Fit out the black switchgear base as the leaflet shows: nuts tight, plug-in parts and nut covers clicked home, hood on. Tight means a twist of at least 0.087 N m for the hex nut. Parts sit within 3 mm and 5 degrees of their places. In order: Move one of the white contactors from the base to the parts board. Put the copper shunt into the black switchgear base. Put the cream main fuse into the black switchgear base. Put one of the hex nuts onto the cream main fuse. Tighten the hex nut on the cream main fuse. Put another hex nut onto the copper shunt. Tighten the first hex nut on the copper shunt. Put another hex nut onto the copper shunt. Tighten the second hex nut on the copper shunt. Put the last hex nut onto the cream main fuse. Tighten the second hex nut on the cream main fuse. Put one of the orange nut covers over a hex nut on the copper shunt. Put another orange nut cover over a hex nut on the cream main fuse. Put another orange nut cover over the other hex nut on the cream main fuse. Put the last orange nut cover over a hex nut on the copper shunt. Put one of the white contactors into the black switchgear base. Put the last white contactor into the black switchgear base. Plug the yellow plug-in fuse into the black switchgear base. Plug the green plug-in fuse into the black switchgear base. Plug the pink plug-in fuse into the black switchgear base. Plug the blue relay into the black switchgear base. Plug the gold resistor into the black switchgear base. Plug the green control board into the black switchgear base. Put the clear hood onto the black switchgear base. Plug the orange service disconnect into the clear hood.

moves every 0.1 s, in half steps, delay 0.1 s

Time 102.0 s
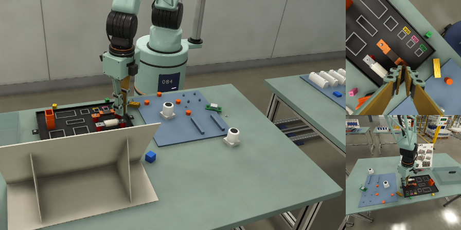C534 R466689536500600501556499583016e484512607

R501500504498474501500
R503500508500436500500
R504500509500418500500
R503500508500414500500
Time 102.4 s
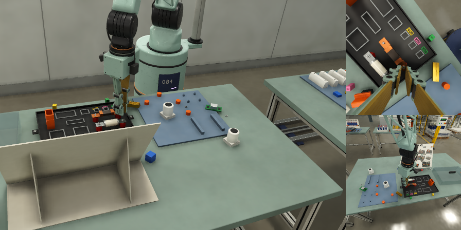C534 R467689537500600500535500594013e484512607

R502500511500414500500
R501500512500416500500
R498500511500416500500
R495500511500416500500
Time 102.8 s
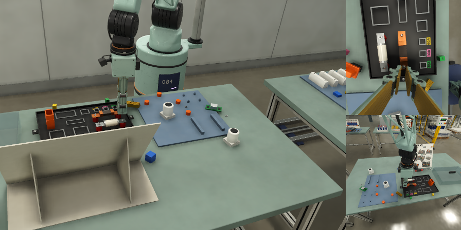C534 R467689539500600500474500597013e484511608

R494500509500416500500
R493500507500416500500
R492500506500416500500
R492500506500416500500
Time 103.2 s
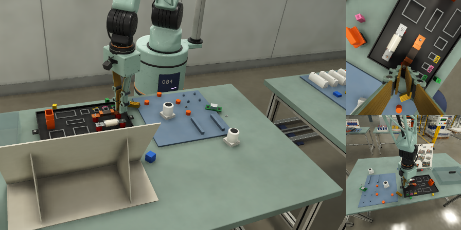C534 R466689541500600500423500564013e484510610

R489500505500416500500
R491500504501432502487
R494500502501460502500
R502500499500502500500
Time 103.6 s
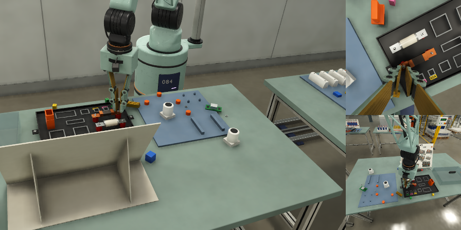C534 R464689542500600500402500520014e482510610

R505500497500548500500
R509500496500576500500
R510500493500586500500
R507500493499588498500
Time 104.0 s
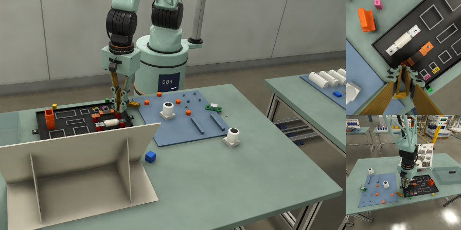C534 R465689541499600500412499548009e483510610

R506500491499586498500
R503500491499586498500
R503500491497586499500
R500500490497586499500
